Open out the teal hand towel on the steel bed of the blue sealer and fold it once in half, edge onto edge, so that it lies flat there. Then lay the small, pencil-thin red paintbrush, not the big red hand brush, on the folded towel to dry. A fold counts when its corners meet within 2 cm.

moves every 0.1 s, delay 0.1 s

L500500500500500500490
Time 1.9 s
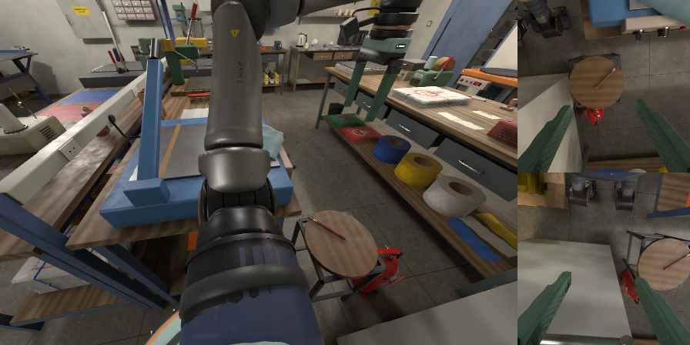C542 R576546247500600500484500599080e568498177 L563541353500600500484501599080e495496339

L495502503500498500500
L487504507500494500500
L477506512501489499500
L468508517501485499500
L462510520501483499500
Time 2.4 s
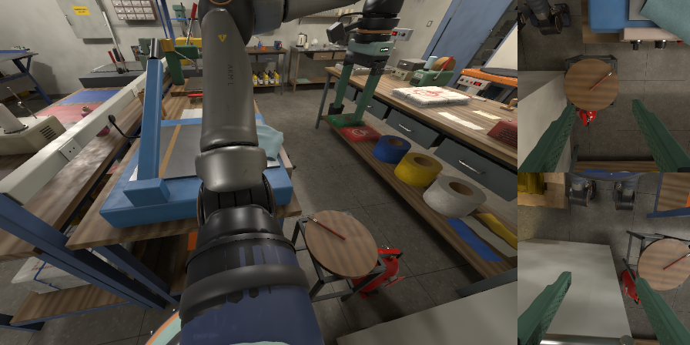C542 R576546247500600500484500599080e568498177 L555543357502600500472500596070e489498341

L461511521502482499500e464513502
L460512522502481499500e465511498
L460511522501482500500
L459511522501482500500
L458511522502481500500
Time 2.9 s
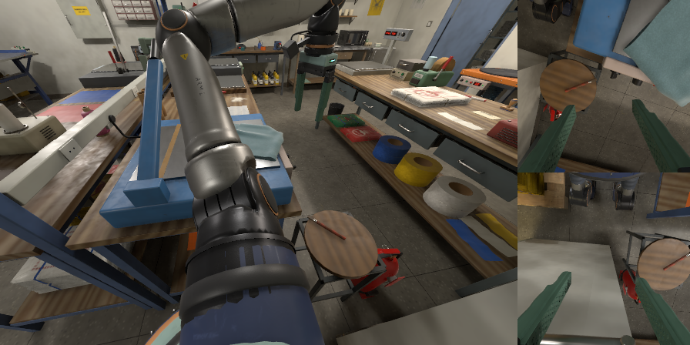C542 R576546247500600500484500599080e568499177 L534549369503600503441500581070e470506342

L458511522502481500500
L459510522502482500500e476502486
L460511522502482499500e479501485
L459511522501481499500
L459510522501481499500
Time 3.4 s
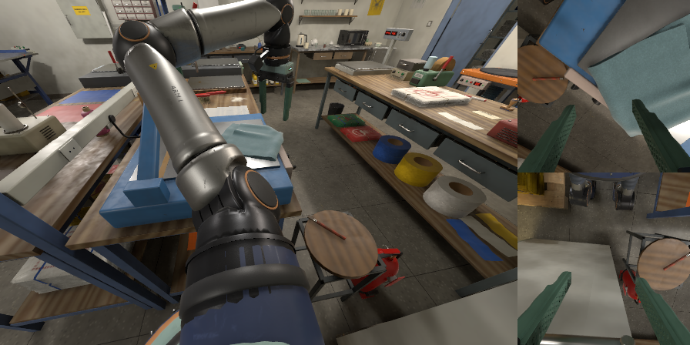C542 R576546247500600500485500599080e568498177 L512556381504600507417499556070e455509336

L459510522502481500500
L461511521502483500500
L463510519501484500500
L471508516501487499500e490512499
L480505511501490500500e492512501
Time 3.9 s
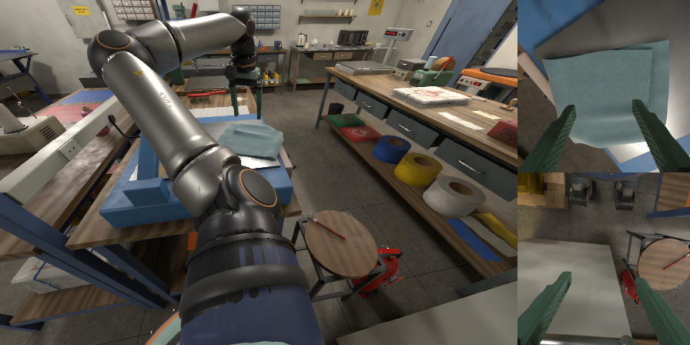C542 R576545247500600500484500599080e568498177 L491561392502600509403500526070e447512331

L488503506501494500500
hold
hold
hold
L501502502
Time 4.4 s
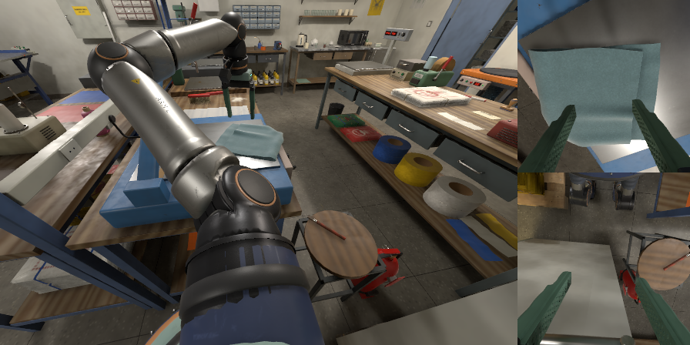C542 R576546247500600500484500599080e568499177 L486563394502599510402500518070e445515331

L502510506499502501500
L504520511498504501500
L508532518497506501500
L509540522496506501500
L509542523497506500500
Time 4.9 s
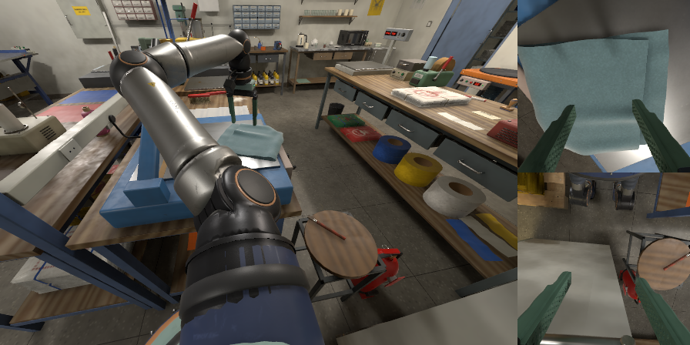C542 R576546247500600500485500599080e568499177 L489573400501600506403500525070e448518336

L508540521498506500500
L507532515
L504521509500501501500
L501510504
L500503501
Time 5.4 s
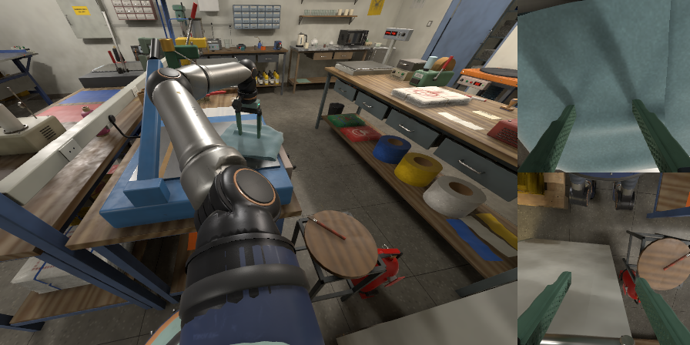C542 R576546247500600500484500599080e568499177 L492590409501600503405500531070e455527345

hold
hold
L500501500
L500503500
L500505500
L500505500
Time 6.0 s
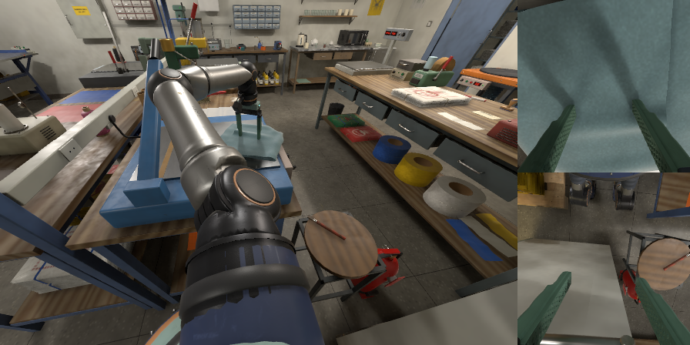C542 R576546247500600500484500599080e568499177 L492591409501600504405500531070e456527346

L500505500
L500506500
L500499500
hold
hold
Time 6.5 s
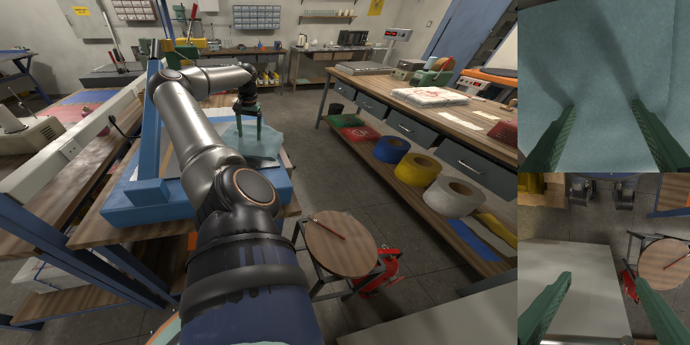C542 R576546247500600500484500599080e568499177 L492592409501600504405500531070e456527346

L500501500
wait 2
L499501500
L494502498500498500500
L488502496500495500500
L481502493500493500500
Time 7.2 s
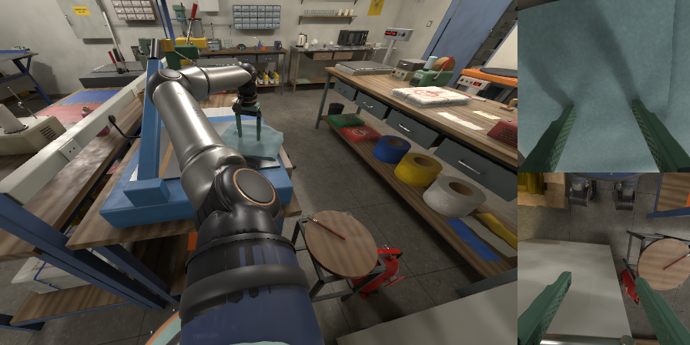C542 R576546247500600500484500599080e568499177 L491592409501600504405500530070e455527345

L477502492500492500500
L475502491500491500500
L473503490499490500500
L472502490499490500500
L472502490500490500500
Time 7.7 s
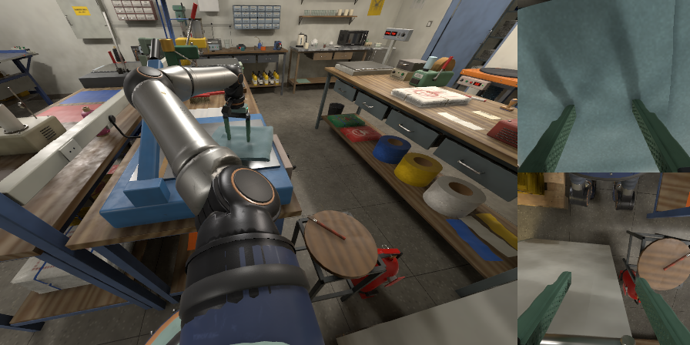C542 R576546247500600500484500599080e568499177 L480593404501600504401500515070e448525339

L472503490500489500500
L473503490499490500500
L475503491499491501500
L479503492499492501500
L484503494499494500500
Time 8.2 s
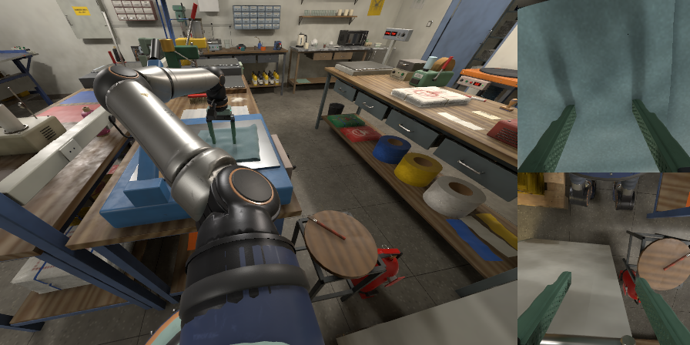C542 R576546247500600500484500599080e568499177 L466593399500600504400500497070e441523331

L489503496500496500500
L494503498
hold
hold
L494493500499500500464
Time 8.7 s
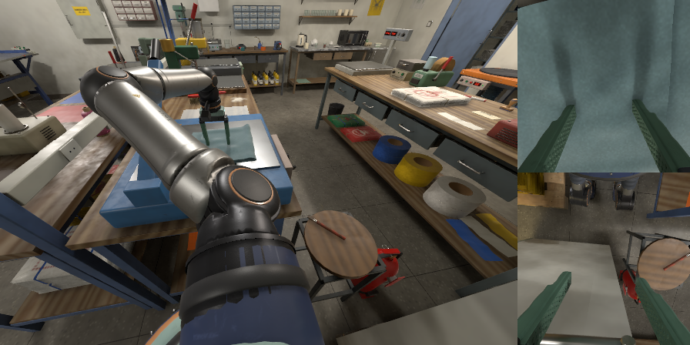C542 R576546247500600500484500599080e568499177 L461593398500600504400501491070e439523328

L487484499
L473483499498500499500
L462490498497500498500
L465504498497500498500
L475516499
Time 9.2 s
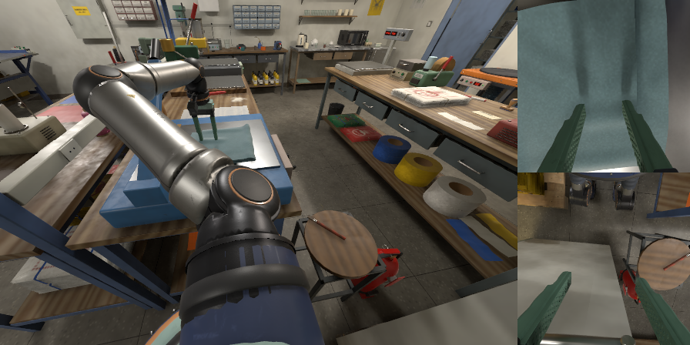C542 R576546247500600500485500599080e568499177 L450587397502600501400502491041e437523326

L488518500
L496513500500500500500
L499506500
hold
hold
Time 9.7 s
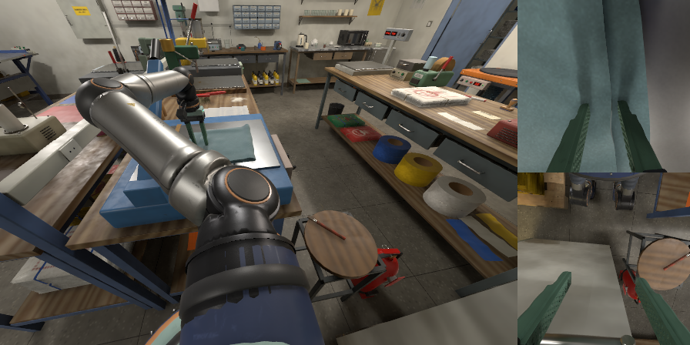C542 R576546247500600500484500599080e568499177 L444593397504600500400503491034e436527326

L503503500500500501490
L506503501500500501490
L509503501500500500490
L509503501499500500490
L507503501499500500490
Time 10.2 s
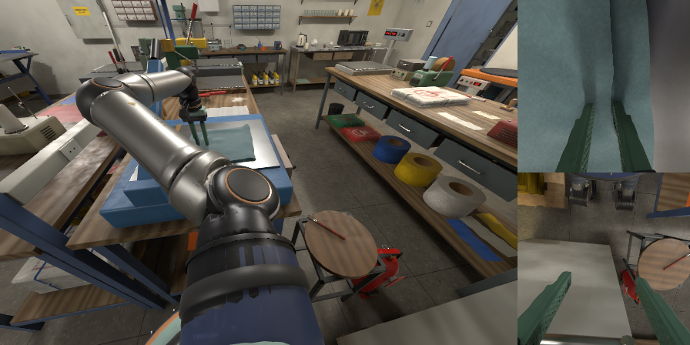C542 R576546247500600500484500599080e568499177 L446593397503600500400503491020e436526327

L504503501500500501492
L502503500500500500493
L500503500
hold
hold
L501501500500500504500
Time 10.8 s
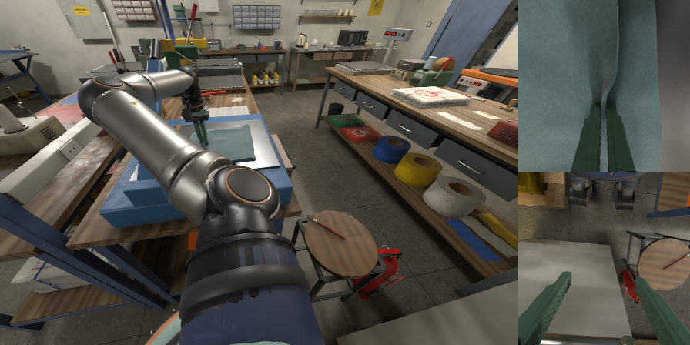C542 R576546247500600500484500599080e568499177 L447593397504600500400504491006e436526327

L503499500500500508490
L505497501500501513500
L507494501500501516500
L510492501500500517500
L511492501500500518500
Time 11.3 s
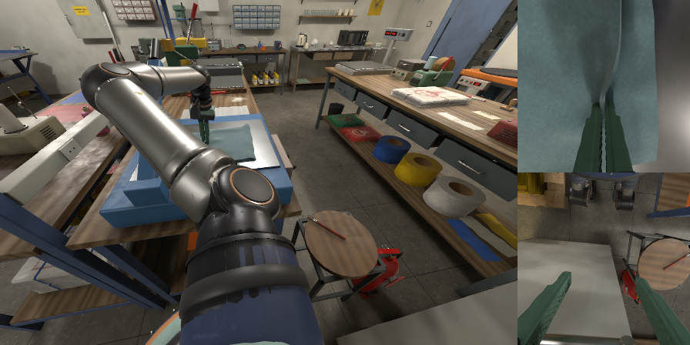C542 R576546247500600500484500599080e568498177 L449591397486599500401486492003e440521329

L515493502500500519500
L519494502499500518500
L525495502499501515500
L532494503499501512500
L542494504500500507500
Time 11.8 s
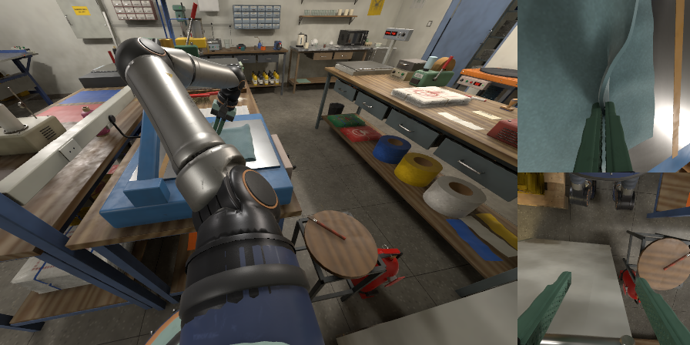C542 R576546247501600500484500599080e568498177 L458587398455589499411455492003e454514338

L549496505501500501500
L553496505501500494500
L555496505501500487500
L556496505502500484500
L556496506502500484500
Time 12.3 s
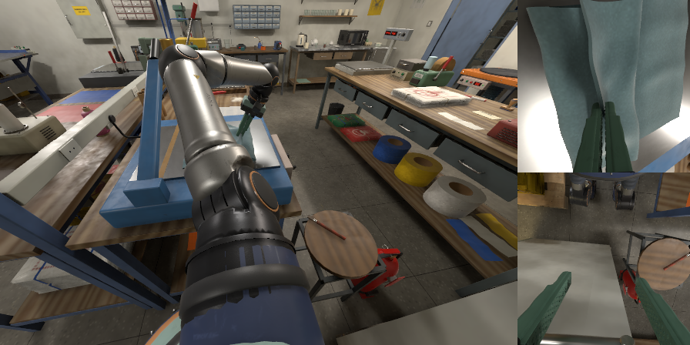C542 R576546247501600500484500599080e568498177 L485584400458591500410458492003e465518347

L557498506502500485500
L556500506503500485500
L556501506503500485500
L557501505502500485500
L556504505502500487500e522522512
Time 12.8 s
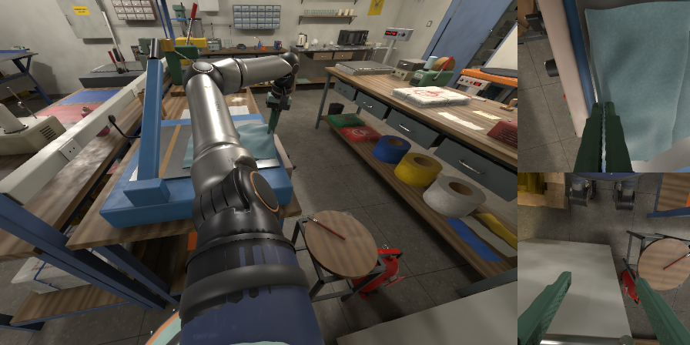C542 R576546247501600500484500599080e568498177 L516583403485599504402485491003e473526353

L554507506502501490500
L544509506
L533510506501499498500e541561508
L527511504e541545502
L526506502
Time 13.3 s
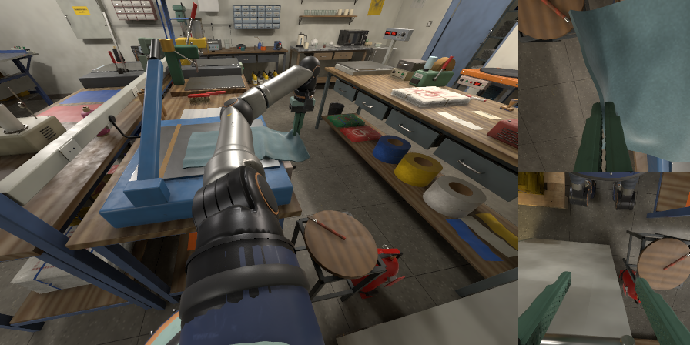C542 R576546247501600500484500599080e568498177 L541588406499600505400499491003e489549359

L518504501
L509502501
hold
hold
hold
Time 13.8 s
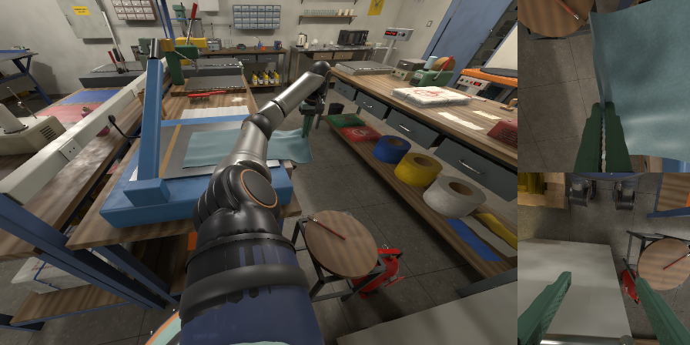C542 R576546247501600500485500599080e568498177 L549590406499600506400499491003e500556359

L500498500500500500540
L500497500500500500540
L500495500500500500540
L500494500500500500540
L500494500500500500540
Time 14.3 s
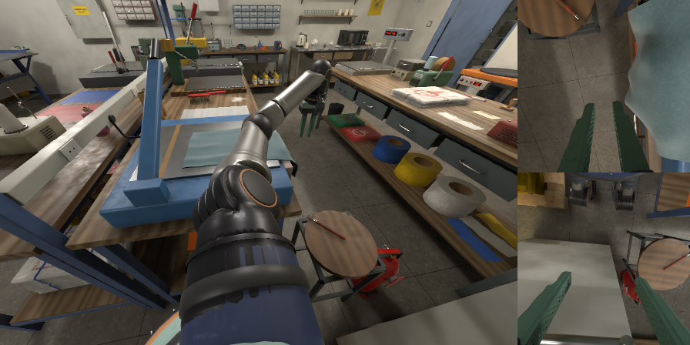C542 R576546247500600500484500599080e568499177 L549588406499600506400499491026e501556359

L500494500500500500535
hold
hold
hold
hold
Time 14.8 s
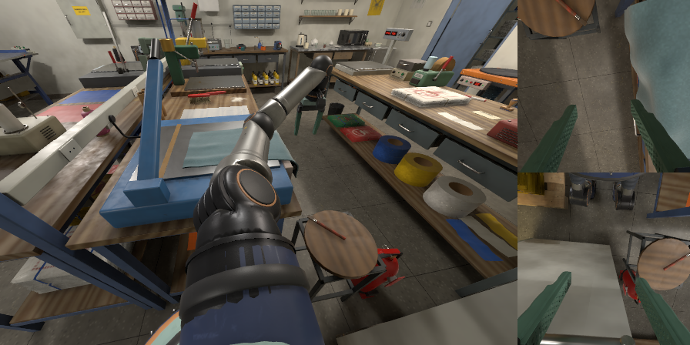C542 R576546247500600500484500599080e568499177 L549586406499600506400499491070e502555359

hold
L489500499e482493502
L476500498e463482503
L466499497499500499500e450460500
L462499495498500499500e446443493
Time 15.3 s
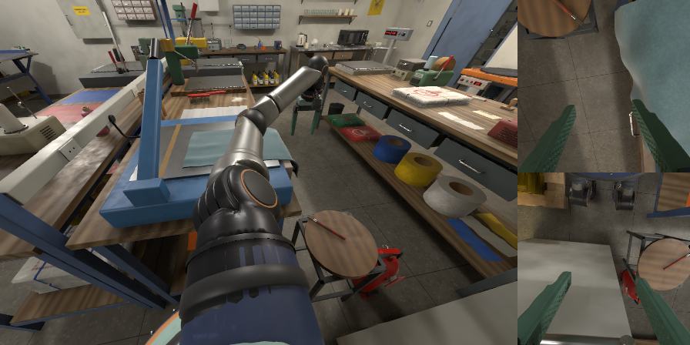C542 R576546247500600500485500599080e568498177 L544586406498600507400499491070e494552359

L457499493
L449499494498499499500
L444500494497498500500
L445500494
L446500494498499500500
